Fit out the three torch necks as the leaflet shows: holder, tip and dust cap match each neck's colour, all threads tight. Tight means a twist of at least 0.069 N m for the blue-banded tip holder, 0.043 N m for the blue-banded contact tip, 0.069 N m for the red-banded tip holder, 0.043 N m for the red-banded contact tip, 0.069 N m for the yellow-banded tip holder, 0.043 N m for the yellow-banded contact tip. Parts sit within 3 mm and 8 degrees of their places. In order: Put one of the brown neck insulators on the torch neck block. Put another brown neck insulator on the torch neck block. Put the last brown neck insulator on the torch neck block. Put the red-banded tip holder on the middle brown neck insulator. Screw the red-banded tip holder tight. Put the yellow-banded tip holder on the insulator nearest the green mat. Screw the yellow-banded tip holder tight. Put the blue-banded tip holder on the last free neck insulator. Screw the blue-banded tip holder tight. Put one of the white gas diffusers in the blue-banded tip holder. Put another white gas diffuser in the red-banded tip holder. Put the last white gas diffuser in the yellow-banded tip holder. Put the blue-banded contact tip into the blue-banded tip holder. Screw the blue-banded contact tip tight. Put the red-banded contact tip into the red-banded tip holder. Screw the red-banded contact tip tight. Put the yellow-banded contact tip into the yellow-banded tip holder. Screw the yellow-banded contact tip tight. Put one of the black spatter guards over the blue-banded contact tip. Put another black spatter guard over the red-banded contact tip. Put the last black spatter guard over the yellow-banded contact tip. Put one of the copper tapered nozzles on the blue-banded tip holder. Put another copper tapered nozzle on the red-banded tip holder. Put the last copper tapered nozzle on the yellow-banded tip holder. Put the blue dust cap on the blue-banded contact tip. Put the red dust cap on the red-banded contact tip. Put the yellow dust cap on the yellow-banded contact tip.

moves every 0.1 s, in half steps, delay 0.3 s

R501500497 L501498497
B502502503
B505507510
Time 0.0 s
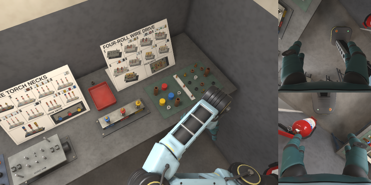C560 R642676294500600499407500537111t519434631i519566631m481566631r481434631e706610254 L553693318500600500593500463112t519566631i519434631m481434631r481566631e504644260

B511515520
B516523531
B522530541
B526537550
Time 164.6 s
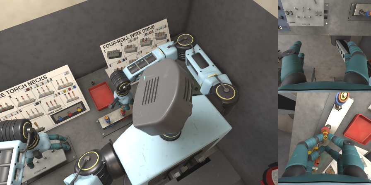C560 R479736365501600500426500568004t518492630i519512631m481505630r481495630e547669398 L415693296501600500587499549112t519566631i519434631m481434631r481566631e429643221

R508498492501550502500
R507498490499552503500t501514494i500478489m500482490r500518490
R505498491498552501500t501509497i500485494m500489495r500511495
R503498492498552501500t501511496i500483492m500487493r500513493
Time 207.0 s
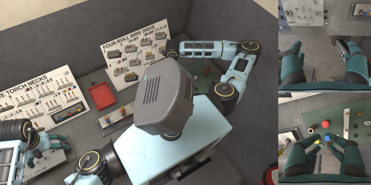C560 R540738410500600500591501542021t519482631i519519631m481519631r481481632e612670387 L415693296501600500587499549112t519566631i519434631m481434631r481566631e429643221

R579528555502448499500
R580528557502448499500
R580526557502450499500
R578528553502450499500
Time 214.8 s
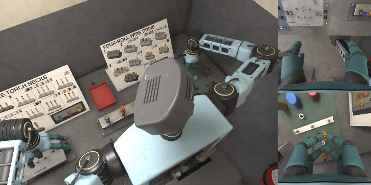C560 R562742426500600500474500597004t519491630i519512630m481507631r481496631e620668380 L415693296500600500587500549112t519566631i519434631m481434631r481566631e429643221

R421484439498450501500e467502530
R421486439498450501500e462502532
R421486439500452500500e456504535
R420486437500452500500e453504536
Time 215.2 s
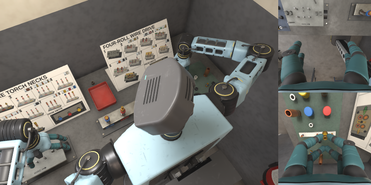C560 R549739417500600500449500586004t519491630i519512630m481507631r481496631e615669384 L415693296500600500587500549112t519566631i519434631m481434631r481566631e429643221

R420484437501452502500
R421482439499452503500
R422482442498450501500
R422482442498450501500
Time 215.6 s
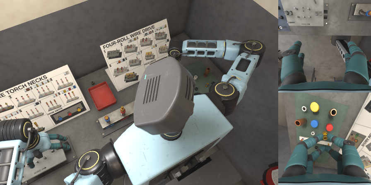C560 R536737407501600500428501569004t519491630i519512630m481507631r481496631e608670390 L415693296500600500587500549112t519566631i519434631m481434631r481566631e429643221

R421482439500450500500
R420480437500452500500
R419480435500452500500
R420480437498452501500
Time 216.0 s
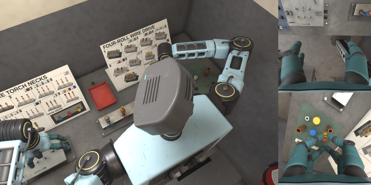C560 R522734397501600500410501543004t519491630i519512630m481507631r481496631e597671395 L415693296500600500587500549112t519566631i519434631m481434631r481566631e429643221

R418482438499452503500e409496521
R421484441499452503500
R429486444499450503500
R441492451500458500500
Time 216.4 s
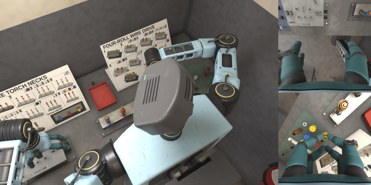C560 R510731388501600500402501521004t519491630i519512630m481507631r481496631e583672400 L415693296500600500587500549112t519566631i519434631m481434631r481566631e429643221

R456502460
R471512474
R487518486
R498514495
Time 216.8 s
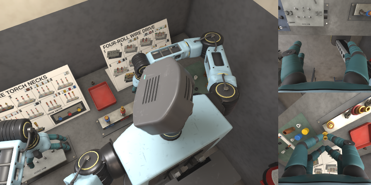C560 R497729379501600500400501494004t519491630i519512630m481507631r481496631e570671401 L415693296500600500587500549112t519566631i519434631m481434631r481566631e429642221

R502508499499500503500
hold
hold
hold
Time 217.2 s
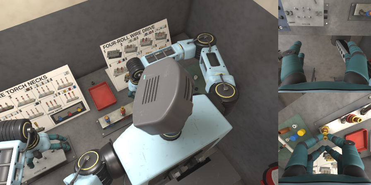C560 R495732377501600500400501493004t519491630i519512630m481507631r481496631e568672401 L415693296501600500587499549112t519566631i519434631m481434631r481566631e429642221

R504500498
hold
hold
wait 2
R504500500
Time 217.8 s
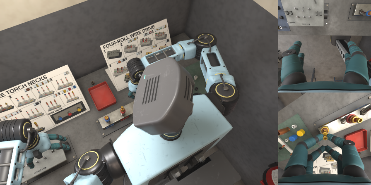C560 R495732377500600500400500492004t519491630i519512630m481507631r481496631e568672401 L415693296501600500587499549112t519566631i519434631m481434631r481566631e429642221

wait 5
R502500499
R502502499
hold
R502504499
R502504499
hold
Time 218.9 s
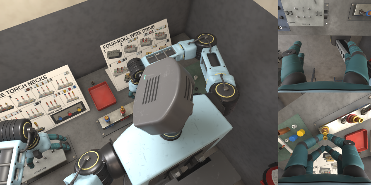C560 R496732377500600500400500492004t519491630i519512630m481507631r481496631e568673401 L415693296501600500587499549112t519566631i519434631m481434631r481566631e429642221

R502502499
R503502501
R503504501
hold
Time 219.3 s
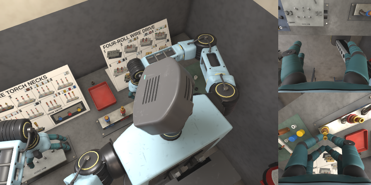C560 R495733377500600500400500492004t519491630i519512630m481507631r481496631e568673401 L415693296501600500587499549112t519566631i519434631m481434631r481566631e429642221

R504504498
hold
R503504497
R502504499
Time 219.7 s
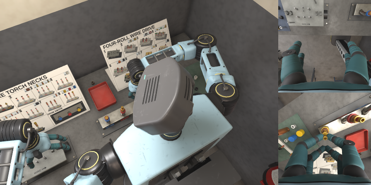C560 R495734377500600500400500492004t519491630i519512630m481507631r481496631e568673401 L415693296501600500587499549112t519566631i519434631m481434631r481566631e429642221

R502504499
R502504499
R502504499
hold
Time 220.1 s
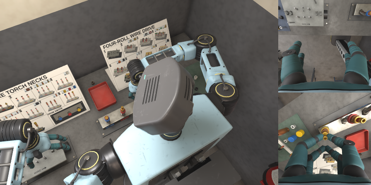C560 R495735377500600500400500492004t519491630i519512630m481507631r481496631e568674401 L415693296501600500587499549112t519566631i519434631m481434631r481566631e429642221

R504504500
R504502498
R504504498
hold
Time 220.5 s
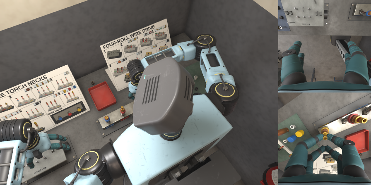C560 R495735377500600500400500492004t519491630i519512630m481507631r481496631e568674401 L415693296501600500587499549112t519566631i519434631m481434631r481566631e429642221

R504498498
hold
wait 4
R504500498500508500500t500511495i500480490m500481489r500520488
R506502499500524500500t500510496i500481491m500482491r500519490
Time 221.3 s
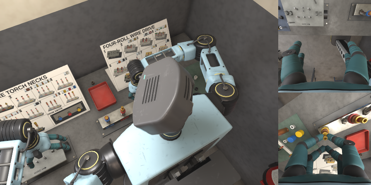C560 R495735377500600500400500493004t518491630i519512630m481507631r481496631e568674401 L415693296501600500587499549112t519566631i519434631m481434631r481566631e429642221

R510502498500540500500i500482491m500483491r500518490
R512502497500548500500t500510496i500483492m500484491r500517490
R512502497500552500500t500509496
R512502497500552500500m500484492r500517491
R511502495500552500500m500485492r500516491
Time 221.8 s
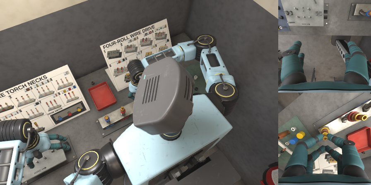C560 R496735377500600500400500506005t518491630i519512630m481507631r481496631e569674401 L415693296501600500587499549112t519566631i519434631m481434631r481566631e429642221

R511502495500552500500
R511502495500552500500
R510500493500552500500
R510500493500552500500i500484493
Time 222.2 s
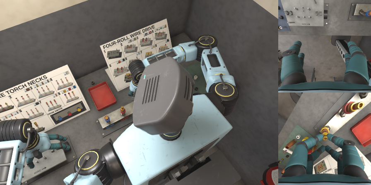C560 R497735377500600499407500538005t518491630i519512630m481507630r481496631e570675400 L415693296501600500587499549112t519566631i519434631m481434631r481566631e429642221

R510502493500554500500
R509502492500554500500
R509502492500552500500
R508500492502552499500
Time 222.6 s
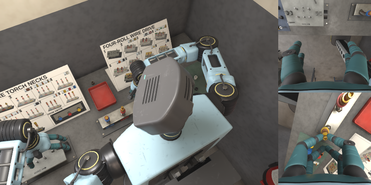C560 R498735376500600499420500560005t518491630i519512630m481507630r481496631e571676400 L415693296501600500587499549112t519566631i519434631m481434631r481566631e429642221

R507500490500552500500
R507502490500552500500
R507502490500552500500
R505500491500552500500
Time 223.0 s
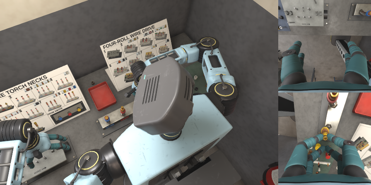C560 R499735375500600500444500583005t518491630i519512631m481507630r481496631e572677400 L415693296501600500587499549112t519566631i519434631m481434631r481566631e429642221

R504500489500552500500
R504502489500552500500
R504502489500552500500
R502500490500552500500
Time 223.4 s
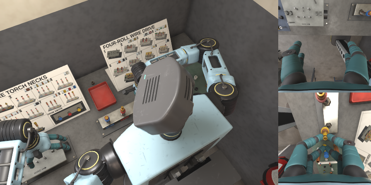C560 R500735374499600500467500594005t518491630i519512631m481507630r481496631e572679400 L415693296501600500587499549112t519566631i519434631m481434631r481566631e429642221

R502500490500552500500
R502502490500552500500
R500502491500552500500
R500500491500552500500
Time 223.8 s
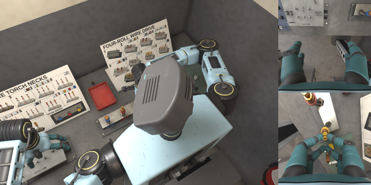C560 R500735372499600500496500600005t518491630i519512631m481507630r481496631e572680399 L415693296501600500587499549112t519566631i519434631m481434631r481566631e429642221

R500500491499552498500
R499500492499552498500
R498502490500552500500
R499502492500552500500
